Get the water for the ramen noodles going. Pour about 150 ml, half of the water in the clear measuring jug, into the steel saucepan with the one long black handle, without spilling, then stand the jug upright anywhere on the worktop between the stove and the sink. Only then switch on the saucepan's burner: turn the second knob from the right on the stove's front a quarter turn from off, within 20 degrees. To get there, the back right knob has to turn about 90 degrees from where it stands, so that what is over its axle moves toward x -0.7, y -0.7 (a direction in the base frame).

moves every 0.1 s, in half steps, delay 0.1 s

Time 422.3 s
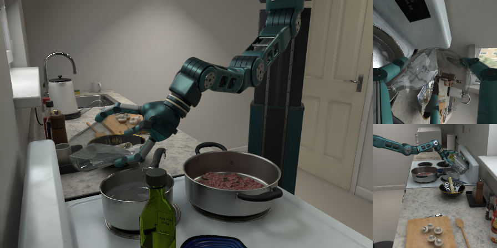C515 R457550411411541518479427565110t500436653i554531653m446531653e543516466

Ri462470491m538471492
R502498501501500503500i462470491m538471492
Ri462470491m538471492
R502498501i462470491m538471492
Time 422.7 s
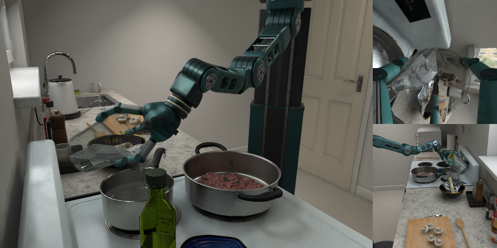C515 R457550411411541518480427565110t500436653i554531653m446531653e543516466

R502496501501500503500i462470491m538471492
Ri462470491m538471492
Ri462470491m538471492
R502498501i462470491m538471492
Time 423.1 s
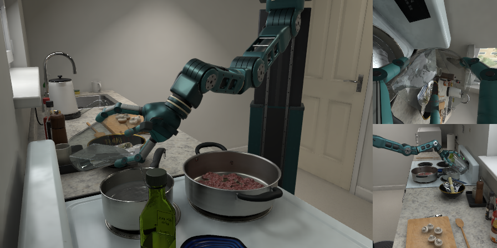C515 R457550411410540518480427565110t500436653i554531653m446531653e543516466

Ri462470491m538471492
Ri462470491m538471492
Ri462470491m538471492
Ri462470491m537471492
